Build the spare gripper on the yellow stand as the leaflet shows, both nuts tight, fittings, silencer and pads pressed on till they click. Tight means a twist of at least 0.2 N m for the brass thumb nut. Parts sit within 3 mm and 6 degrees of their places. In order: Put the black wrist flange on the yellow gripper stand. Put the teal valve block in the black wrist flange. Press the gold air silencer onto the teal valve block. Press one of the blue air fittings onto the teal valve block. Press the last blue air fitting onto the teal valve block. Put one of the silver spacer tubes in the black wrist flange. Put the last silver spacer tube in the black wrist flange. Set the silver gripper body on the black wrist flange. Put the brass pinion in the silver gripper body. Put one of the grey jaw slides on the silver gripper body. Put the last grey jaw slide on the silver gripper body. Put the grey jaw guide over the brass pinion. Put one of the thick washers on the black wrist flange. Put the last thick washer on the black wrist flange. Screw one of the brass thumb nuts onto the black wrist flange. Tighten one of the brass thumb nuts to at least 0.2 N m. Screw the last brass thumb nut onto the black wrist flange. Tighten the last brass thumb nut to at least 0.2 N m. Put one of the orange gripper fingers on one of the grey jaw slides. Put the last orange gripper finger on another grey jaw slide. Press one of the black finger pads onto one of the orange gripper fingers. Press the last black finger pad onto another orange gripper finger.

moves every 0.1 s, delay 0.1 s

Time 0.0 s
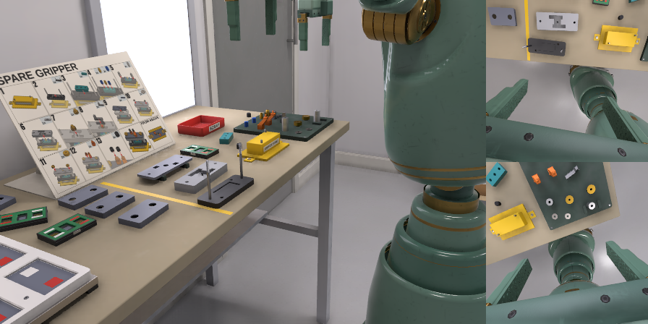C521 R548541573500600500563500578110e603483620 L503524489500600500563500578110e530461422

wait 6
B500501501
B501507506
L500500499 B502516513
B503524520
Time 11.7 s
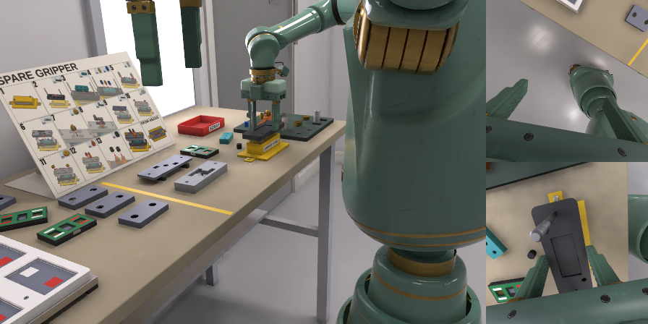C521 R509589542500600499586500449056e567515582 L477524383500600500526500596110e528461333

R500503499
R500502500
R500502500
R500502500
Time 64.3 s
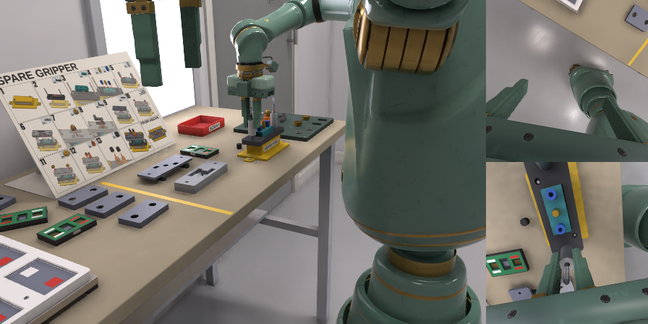C521 R501585528500600501586501449018e551513578 L477524383500600500526500596110e529461333

R499506500
hold
hold
hold
R500499500500500500514
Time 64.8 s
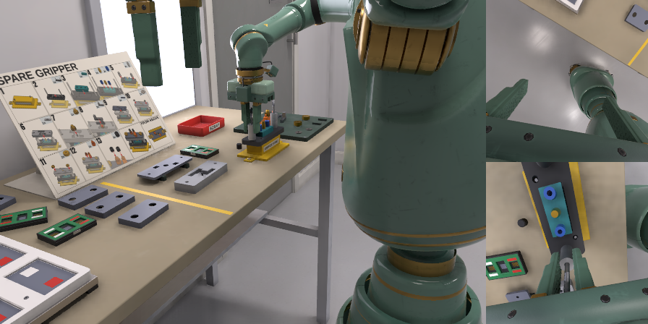C521 R501587528500600501586501449018e550514578 L477524383500600500526500596110e528461333

R500500500500500500508
hold
hold
hold
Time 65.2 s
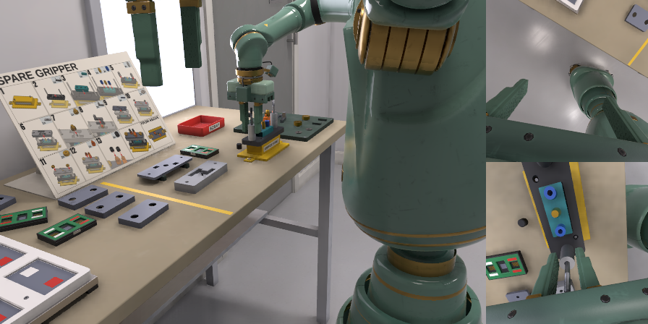C521 R501587528500600501586501449026e550514578 L477524383500600500526500596110e528461333

hold
R501492500
R501483500
R500470499
R498458497
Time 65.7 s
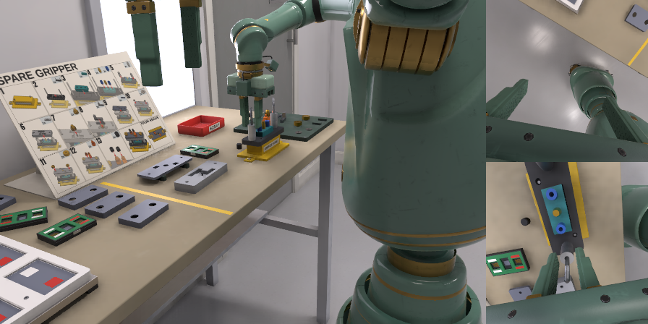C521 R501582528500600501586501449026e551512578 L477524383500600500526500596110e528461333

R493456493500499499500e493476496
R487461487
R480477479500499500500
R474495473500499500540
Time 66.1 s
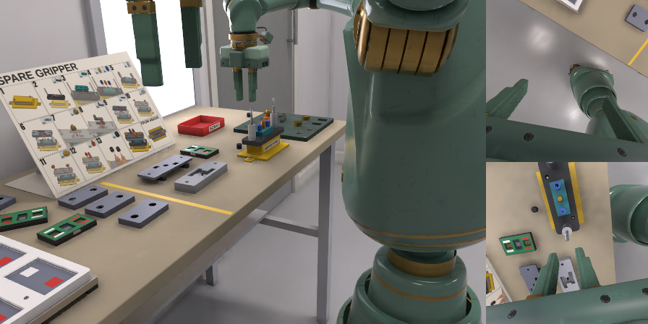C521 R495564522500600501587501450026e545502575 L477524383500600500526500596110e529461333

R472511471500499500540
R471522471499498500540
R472529471499498500512
R475532471
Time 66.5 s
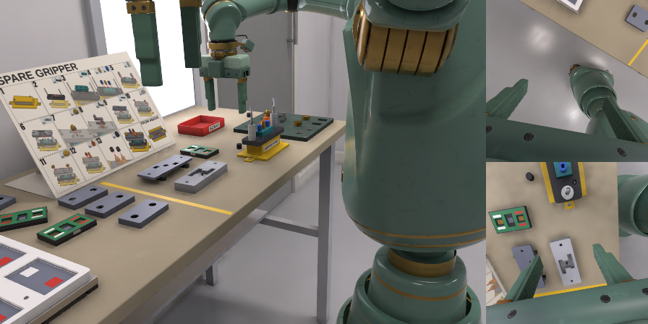C521 R483572509501600501588499452077e528506564 L477524383500600500526500596110e529461333

R477536474
R477538477500499501500
R479537481
R483534484499499502500
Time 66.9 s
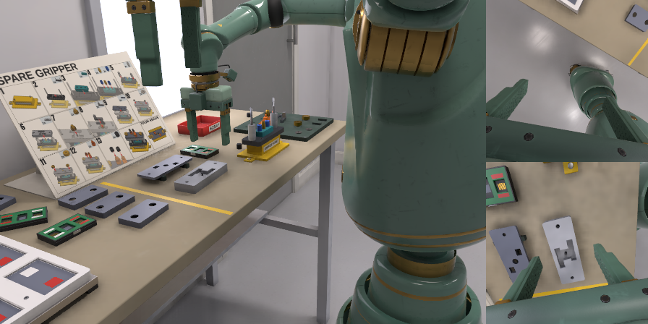C521 R473588498501600501588499453077e516515553 L477524383500600500526500596110e529461333

R489526490
R494517495
R497509498
hold
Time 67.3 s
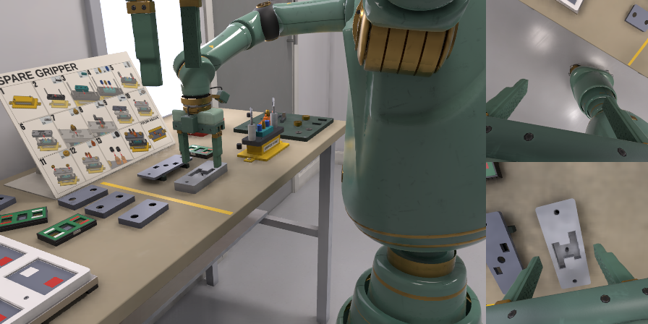C521 R470596495500600500588500453077e514521549 L477524383500600500526500596110e529461333

hold
hold
R501507500
R501513499
R501515500
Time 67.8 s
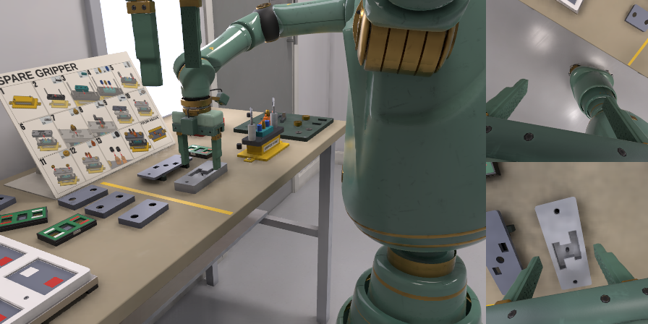C521 R470598495500600500588500453077e514523549 L477524383500600500526500596110e529461333

R501513501
R502510501
R501506500
R500503500
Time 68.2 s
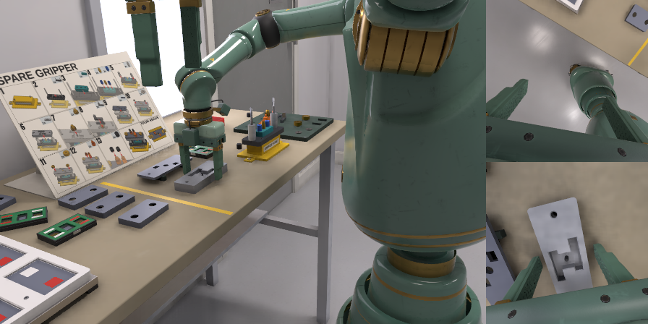C521 R470603495500600500588500453077e514525549 L477524383500600500526500596110e529461333

hold
hold
R501499500500500500471
hold
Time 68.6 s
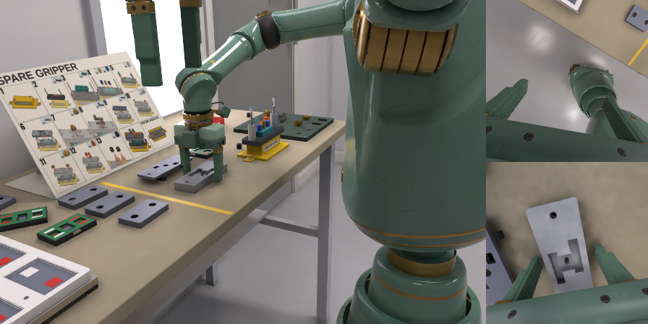C521 R470604495500600500588500453074e514525549 L477524383500600500526500596110e529461333

R500500500
hold
hold
hold
R500491500
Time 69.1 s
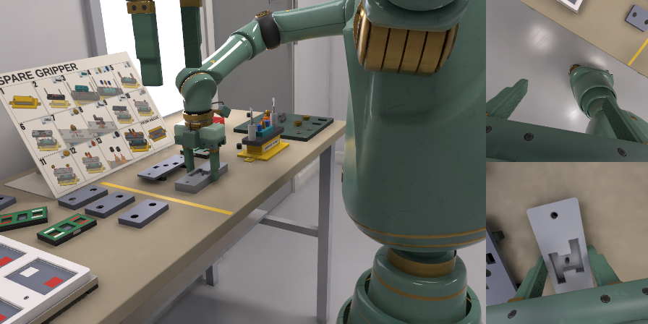C521 R470604495500600500588500453056e514525549 L477524383500600500526500596110e529461333

R500481501
R503466503
R507455506
R510450509
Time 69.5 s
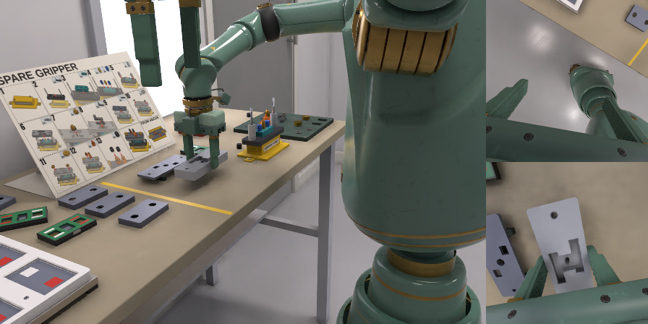C521 R471594496499600500588500453056e514521551 L477524383500600500526500596110e529461333

R514451513
R519457519500501499500
R523464525
R526468528500501500500
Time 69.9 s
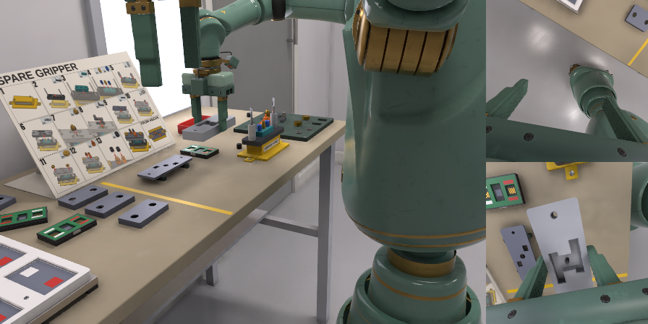C521 R478574504500600500588500453056e521509558 L477524383500600500526500596110e529461333

R528470530500501500500
R529475534500501499500
R530481537500501499500
R532487538500502499500
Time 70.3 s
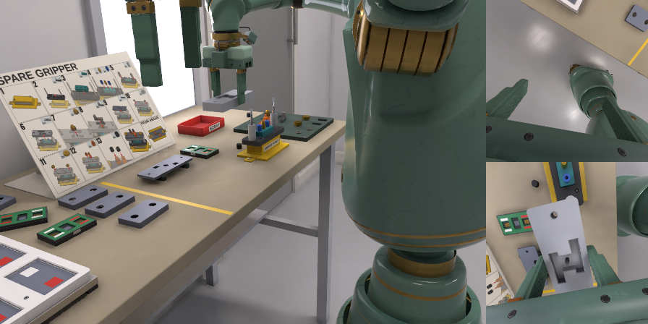C521 R491562520499600500587500452056e541501573 L477524383500600500526500596110e529461333

R534491538
R533495536501501500500
R530499532501501500500
R525504525
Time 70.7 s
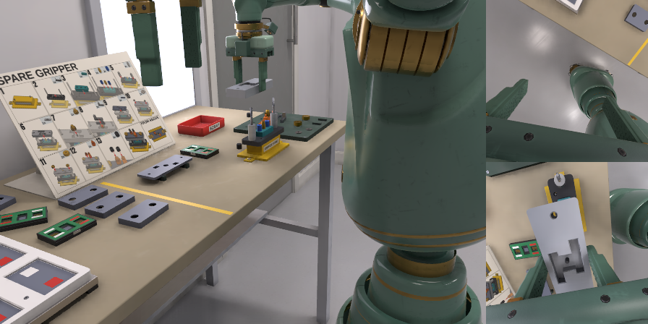C521 R503560535499600500587501450056e557503579 L477524383500600500526500596110e529461333

R519508518500501499500
R511510511
R504510505
R501509502
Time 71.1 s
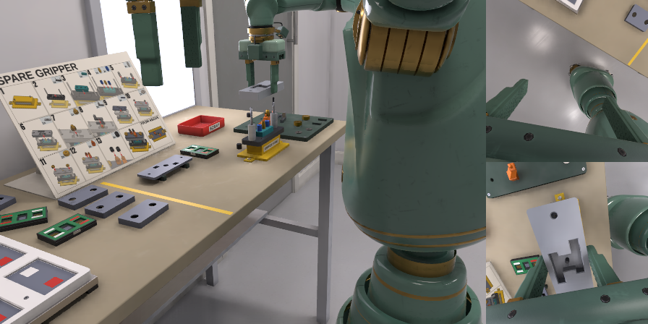C521 R509565542500600500586500449056e569507582 L477524383500600500526500596110e529461333

R500507501
R500503500
hold
hold
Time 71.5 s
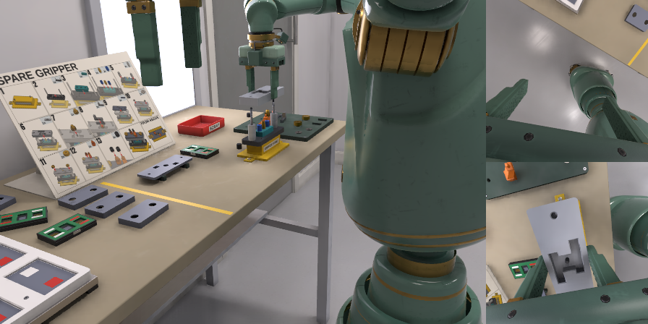C521 R509568542500600500586500449056e569508582 L477524383500600500526500596110e529461333

hold
R501500499
R501502499
R501502499
R501502499
R500502499
